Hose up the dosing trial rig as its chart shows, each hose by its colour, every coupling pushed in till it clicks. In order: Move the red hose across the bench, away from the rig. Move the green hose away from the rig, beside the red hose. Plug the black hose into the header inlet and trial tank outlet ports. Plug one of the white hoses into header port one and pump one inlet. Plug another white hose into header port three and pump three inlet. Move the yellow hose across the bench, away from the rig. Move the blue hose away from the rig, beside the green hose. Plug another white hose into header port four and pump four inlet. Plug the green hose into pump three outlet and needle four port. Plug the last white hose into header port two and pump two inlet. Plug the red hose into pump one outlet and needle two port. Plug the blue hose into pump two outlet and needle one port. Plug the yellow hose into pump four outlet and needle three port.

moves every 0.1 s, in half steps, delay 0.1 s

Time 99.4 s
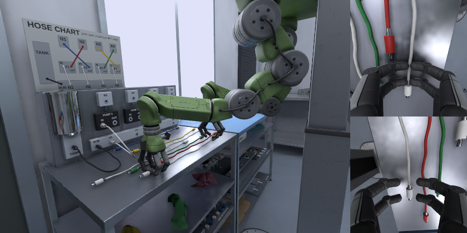C510 R543573475502600502428500570028t519478631i518522631m482522631r482478631e614534472 L474579398498600498575500433001t518510630i518493630m482491630r482509630e552519396

R514518496t500502500
R518510486t500503500i500498500r500502500
R526504480t500500499i500498499m500498499r500502499
R530500478t500502499i500494498m500494498r500505498
R530498478t500503498i500492497m500492497r500507497
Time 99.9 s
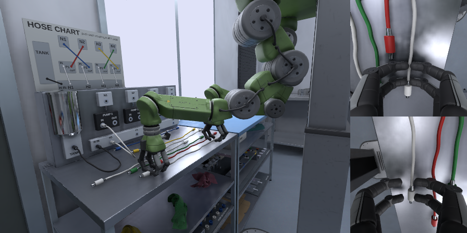C510 R548577472502600502428500570022t519480630i518518630m482518630r482482630e620536472 L474579398498600498575500433001t518510630i518493630m482491630r482509630e552519396

R522490482t500501500i500499500m500499500r500500501
R510480488500502500500t500497501i500507501m500507501r500493501
R488472494500510500500t500491501i500513502m500513502r500487502
R470470498500516500500
R466476498498516500500
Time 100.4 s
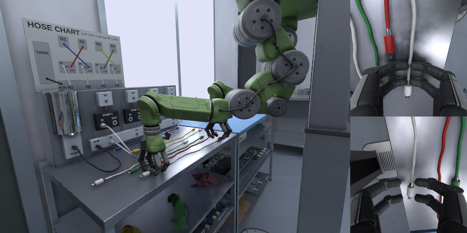C510 R550573469502600502431500572025t519479630i518519630m482519630r482480630e622535471 L474579398498600498575500433001t518510630i518493630m482491630r482509630e552519396

R470484498500514500500
R484492498500508500500
hold
hold
hold
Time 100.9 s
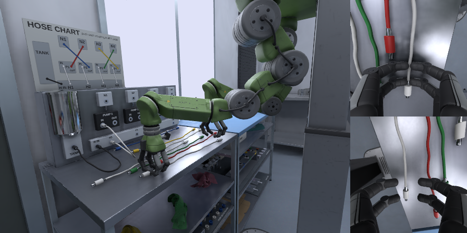C510 R544569469502600501438500579036t519474630i518526630m482526631r482474631e615533471 L474579398498600498575500433001t518510630i518493630m482491630r482509630e552519396

Li500508496
R502502500t500505501i500497500m500496500r500503500
R502508498500502500500t500507501i500495500m500495500r500505500
R504514496m500495500r500505500
R506522492500504500500i500495500m500495500r500505500
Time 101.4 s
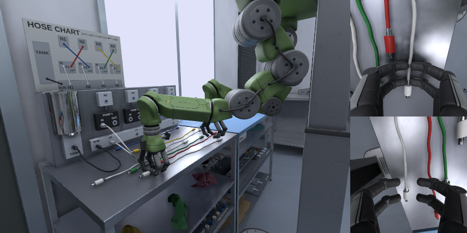C510 R544571468502600501439500579028t519479631i518523630m482522631r482477631e615533471 L474579398498600498575500433001t518510630i518493630m482491630r482509630e552519396

R506530492500504500500i500495500m500495500r500505500 Lm500510495
R504530494t500502499
R504526498500502502500t500502499m500498500
R502520500t500501499i500497499m500497499r500503499
R502512500t500501500i500499500m500500499r500501500
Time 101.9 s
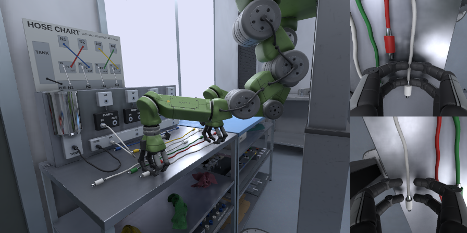C510 R545578467502600501441500581019t519482630i518517630m482517631r482483631e617538471 L474579398498600498575500433001t518510630i518493630m482491630r482509630e552519396

Ri500498499m500498499r500503499
Ri500501500m500501500r500499500
R502500500i500500501r500500501
Rt500505501i500496501m500496501r500504501
hold
Rt500505500i500495500r500505499
Rt500504500i500495500m500495500r500506500
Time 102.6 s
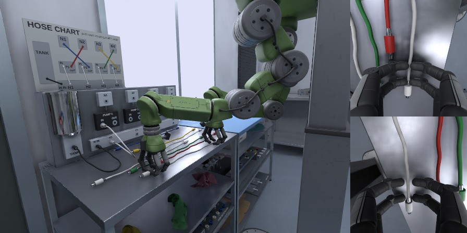C510 R545579467502600501441500581011t519486631i518513631m482514631r482486631e617538471 L474579398498600498575500433001t518510630i518493630m482491630r482509630e552519396

Ri500495500m500495500r500505500
Rt500503500i500495500m500495500r500505500
Rt500504500i500495500m500500499r500500499
Ri500494500
Rt500505500
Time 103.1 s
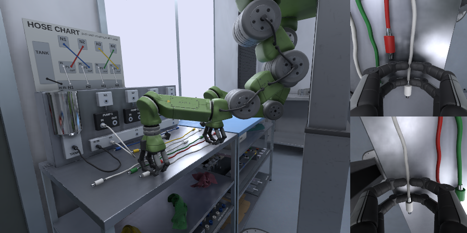C510 R545579467502600501441500581003t519490631i518509631m482511632r482490632e617538471 L474579398498600498575500433001t518510630i518493630m482491630r482509630e552519396

Rt500502498i500496497m500495498r500505498
Rt500504496i500493495m500491496r500509496
Rt500506495i500489493m500488495r500511495
Ri500490494
R502498498 L502496500
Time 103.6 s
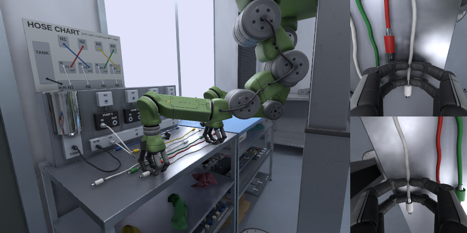C510 R545579467502600501441500581001t519491631i518508631m482510631r482491631e618538471 L474579398498600498575500433001t518510630i518493630m482491630r482509630e552519396

R502490498 L502490500
R498470502500498500500 L506472506500502500500
R494448506502494500500 L510450518500506500500
R488436522502484502500 L516438542502518502500
R484432544502470502500 L522434570502530504500
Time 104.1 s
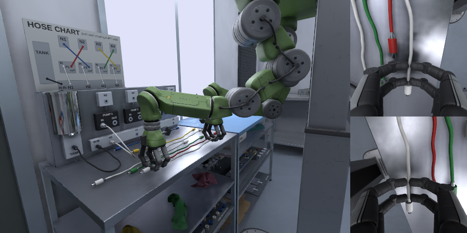C510 R544573468502600502439500579001t519491631i518508631m482509631r482491631e616536471 L475574399498600498573500432001t518510630i518493630m482491630r482509630e553517396

R480434564504460502500e488468504 L527440590502540504500e510494506
R476436574506456504500 L527448600502548504500
R475438578506454504500e484474506 L525454604504550504500e496500510
R475438578506452504500 L525456606504550502500
R474440576504452504500e482476510 L525458606504550502500e482496518
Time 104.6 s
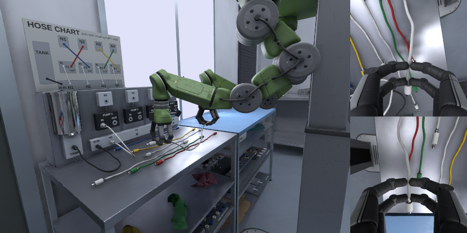C510 R538556485497600505415495553001t519491631i518508631m482509631r482491631e610524473 L481558423493600501543504410001t518510630i518493630m482491630r482509630e556514398

R476444576506454504500 L529462608506550502500
R480454574506452502500 L529472610508552500500
R486466568506452500500 L529488610508552496500
R492478564506452498500 L529502612510552494500
R494484562504452498500 L531510612512552492500
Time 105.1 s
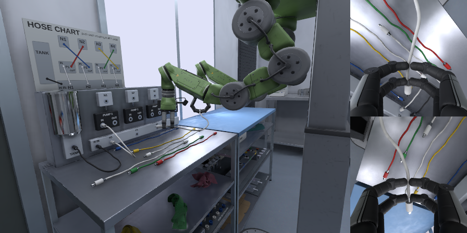C510 R532543505492600506401492510001t519491631i518508631m482509631r482491631e602514479 L488550453495600508497508400001t518510630i518493630m482491630r482509630e550512404

R494486562504450498500 L531514612512552490500
R494488562506450498500 L529516612512554490500
R492488560504454496500 L523518610512550492500
R488488558502458496500 L515520604512546492500
R482492552498468494500 L491528592514536488500
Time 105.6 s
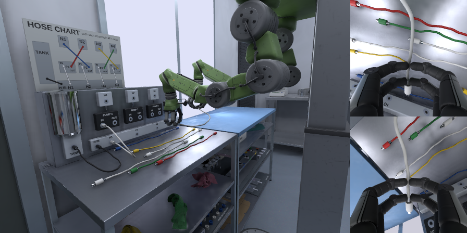C510 R529539522493600506407495465001t519491631i518508631m482509631r482491631e597508486 L495555483509598516452519414001t518510630i518493630m482491630r482509630e541512418

R474496542494482490500 L460540574514520486500
R474496530494492490500 L444544558512508488500
R480496516496498494500m500490494 L444542546510504494500
R492496506498500498500 L458530534506500498500
L476518522
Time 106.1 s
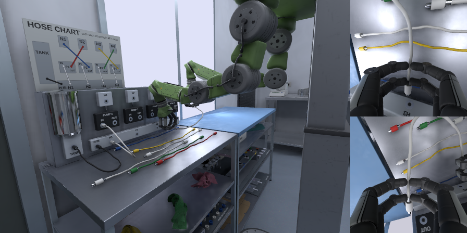C510 R524538533499600500414500450001t519491631i518508631m482509631r482491631e587500495 L488564502524595521439531427001t518510630i518493630m482491630r482509630e525509434

Re504462498 L488510514
R504498496 L496506506
L498502502
hold
hold
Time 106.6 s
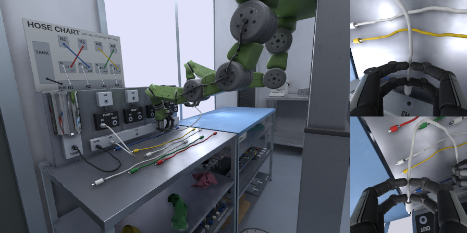C510 R523538533500600500414500450001t519491631i518508631m482509631r482491631e586500495 L483568508524594523440533427001t518510630i518493630m482491630r482509630e522507437

Re504460498
Re504460498
Re504460498
Re504460498
R502496498
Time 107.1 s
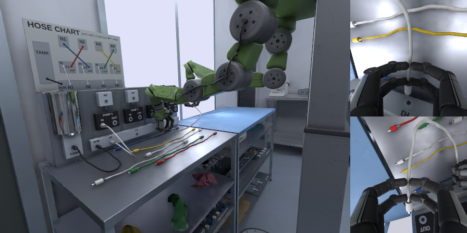C510 R523538533500600500414500450001t519491631i518508631m482509631r482491631e586500495 L483568508524594523440533427001t518510630i518493630m482491630r482509630e522508437

L500500498
R502498498
Re504462498
hold
L500496500502500502500
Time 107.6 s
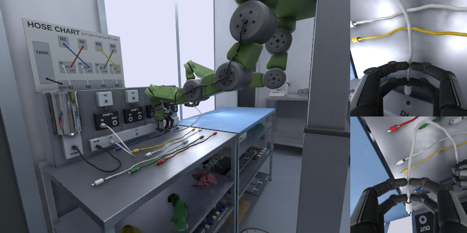C510 R523538533500600500414500450001t519491631i518508631m482509631r482491631e586500495 L482569508524594523440533427001t518510630i518493630m482491630r482509630e522508437

L490496506504496504500
L480496510504494506500
L480496512504496504500
L484498510
L490498508
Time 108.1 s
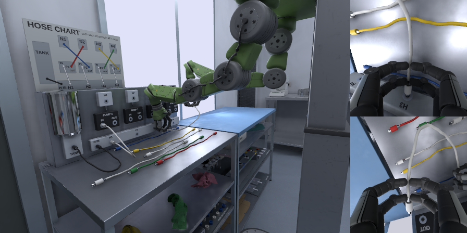C510 R523538533500600500414500450001t519491631i518508631m482509631r482491631e586500495 L478568510520594526441533427001t518510630i518493630m482491630r482509630e520507438

L496496504
L498496502
hold
L500498500
hold
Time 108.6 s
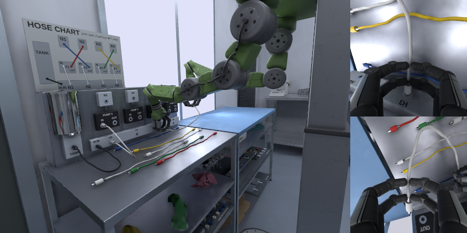C510 R523538533500600500414500450001t519491631i518508631m482509631r482491631e586500495 L477568511520594526441533427001t518510630i518493630m482491630r482509630e519506439

hold
L494496506t500493496i500510494m500512493r500488494
L490496512t500490494i500515490m500517489r500483490
L490496512t500489493i500516489m500519488r500481488
L490496508t500489493
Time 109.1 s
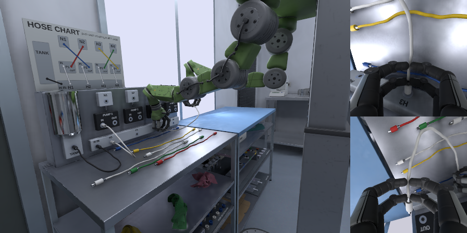C510 R523538533500600500414500450001t519491631i518508631m482509631r482491631e586500495 L477568512520594526441533427001t518510630i518493630m482491630r482509630e518505440

Li500516489
Lt500489493
Li500517489
hold
hold
Lm500519488
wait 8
Li500516489m500518489r500482489
Lt500495496i500508494m500510494r500490494
L496494504t500505500i500495499m500497499r500504499
Lt500510501i500487500m500489500r500511500
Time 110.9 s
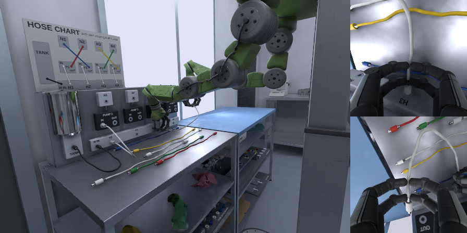C510 R523538533500600500414500450001t519491631i518508631m482509631r482491631e586500495 L476568512520594526441533427000t518509630i518493630m482491630r482509630e517504441

Lt500511501i500486501m500488500r500512500
Lt500507501m500488501r500511501
Li500496501r500504501
Lm500498501
L506498496m500501500r500499500
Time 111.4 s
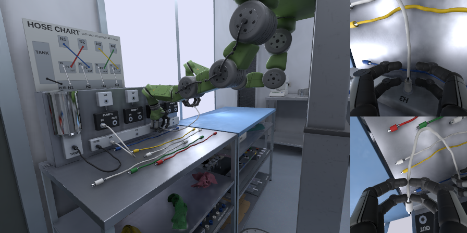C510 R523538533500600500414500450001t519491631i518508631m482509631r482491631e586500495 L475568513520594527441533427025t518521631i518480631m482478630r482521630e517504441

Lt500499500m500502500
L506496494
L508490490
L508480482m500501500
R498498494 L506464468498498502500
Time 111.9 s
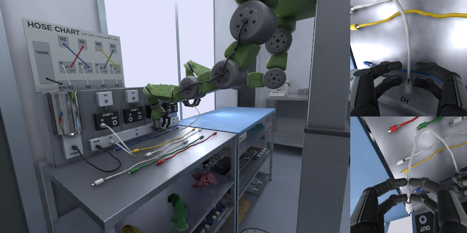C510 R523538533500600500414500450001t519491631i518508631m482509631r482491631e586500495 L476567512520594527441533427024t518520631i518480631m482479631r482521631e518505440

R494498488500498500500 L502452450496496502500t500505500i500496500m500496500r500504500
R488498480498492502500 L496448426492492502500t500506500i500494500m500494500r500506500
R482498474498490504500 L489448408490488504500i500495500r500505500
R478498470498490504500 L487446400488486506500
R474498466498488504500e490486492 L485448398486486506500e506494478
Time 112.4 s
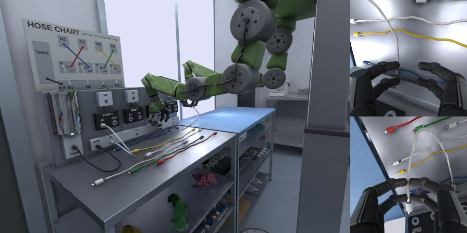C510 R519538528498600499416498445001t519491631i518508631m482509631r482491631e585500494 L475554494514596523446527421035t518525631i518475631m482475631r482525631e523506430

R470500464498486504500 L485452396486484506500
R460502458496486506500 L487460398486482506500
R444504444494486508500 L491472402488480506500
R430502434494484510500 L493482406490478508500
R420504427496484510500 L495490408490476510500
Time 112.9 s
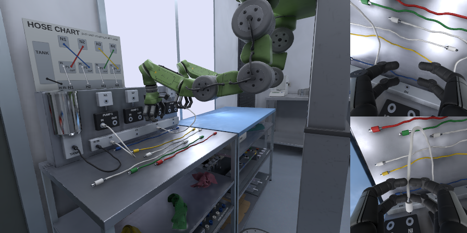C510 R507539516494600494425492435001t519491631i518508631m482509631r482491631e580499491 L471543467504599515459515410036t518526631i518474631m482474631r482526631e529505418

R416506425496484510500 L495492410490474510500
R416506429494484510500 L495494414492476508500
R422508443494486510500 L498494426492480506500
R432516468496490508500 L500496448494486504500
R448520494498494506500 L500498470496490504500
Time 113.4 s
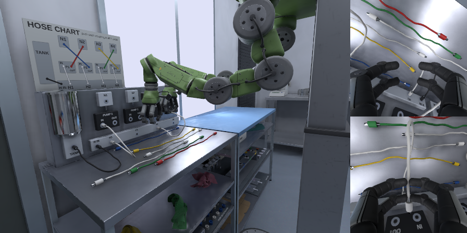C510 R484541498489599489435485425001t519491631i518508631m482509631r482491631e565498487 L469542444493599508478507403036t518526631i518474631m482474631r482526631e538507408

R466518510
R480514514
R492508512 L504498500
R498502506
R502500502
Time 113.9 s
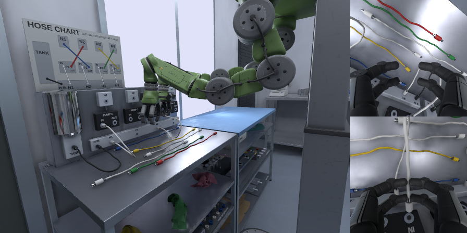C510 R476546500488599488437483424001t519491631i518508631m482509631r482491631e558495488 L469542442492599507481505402036t518526631i518474631m482474631r482526631e539508407

hold
hold
hold
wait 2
R504498502 L504498502
hold
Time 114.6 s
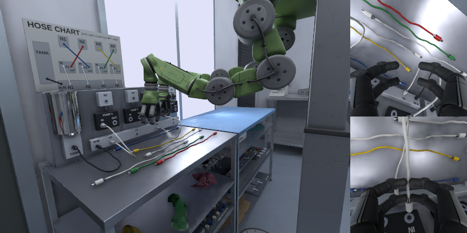C510 R476546500487599488437483424001t519491631i518508631m482509631r482491631e558495489 L469542442492599507481505402036t518526631i518474631m482474631r482526631e539508407

hold
R494498508
R486496516
R484496518
R486496516
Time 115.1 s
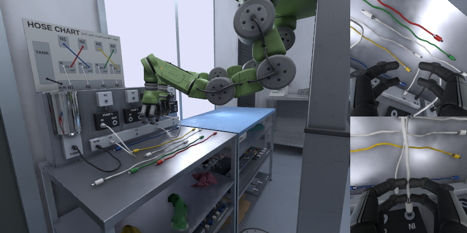C510 R474545503488599488437483424001t519491631i518508631m482509631r482491631e557493490 L469542442492599507481505402036t518526631i518474631m482474631r482526631e539508407

R492496510
R496496506
R500498504
hold
hold
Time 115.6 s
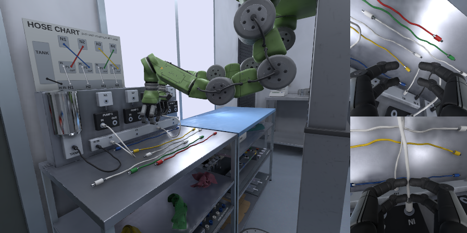C510 R472545504488599488437483424001t519491631i518508631m482509631r482491631e554489491 L469542442492599507481505402036t518526631i518474631m482474631r482526631e539508407

R494498508
R490498512t500509494i500486491m500486491r500515491
R490496514t500512492i500482488m500482488r500519488
R494496512i500481487m500481487r500519487
R496498510
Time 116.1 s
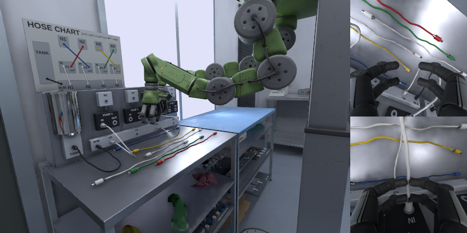C510 R470546505488599488437483424000t519491630i518508630m482509631r482491631e552487492 L469542442492599507481505402036t518526631i518474631m482474631r482526631e539508407

hold
hold
Ri500482488r500519488
Rt500506495i500488492m500488492r500512492
R498496506t500496498i500502497m500501497r500500497
Rt500489501i500511500m500510500r500490500
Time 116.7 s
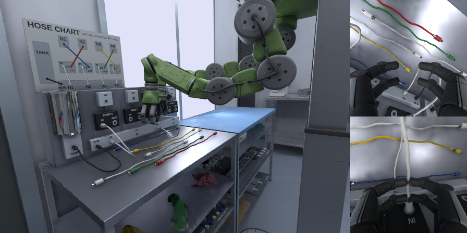C510 R470546505488599488437483424001t519491630i518508630m482509631r482491630e552487492 L469542442492599507481505402036t518526631i518474631m482474631r482526631e539508407

Rt499489501i500513500m500511500r500489500
Rt499491501i500512502m500511501r500489501
R506498500t500497500i500505501m500506501r500494501
Rm500501500r500499500
Rt500501500m500499500r500501500
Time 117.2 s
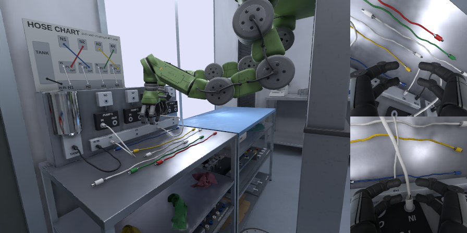C510 R469546506488599488437483424026t518479630i518521631m482522631r482479631e552487492 L468542442492599507480505402036t518526631i518474631m482474631r482526631e539508407

R506496498t500501500
R508496498
R510492496
R516484494 L502500502
R528474492500506498500 L500502502500496498500
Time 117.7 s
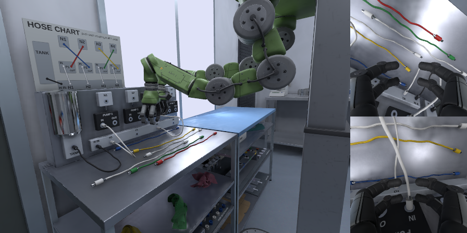C510 R471544505487599488437483424025t518480631i518521631m482520631r482480630e553488492 L469542442492599507481505402036t518526631i518474631m482474631r482526631e539508407

R546470490500514496500t500497500i500503500m500503500r500497500 L500502504498492498500
R570482488504528492500t500494500i500506500m500506500r500494500 L494508508496482496500
R590498485506542486500i500505500m500505500 L488512514496472494500
R602508483506550484500 L484516518496466492500
R606512485506554482500 L484516520496464492500
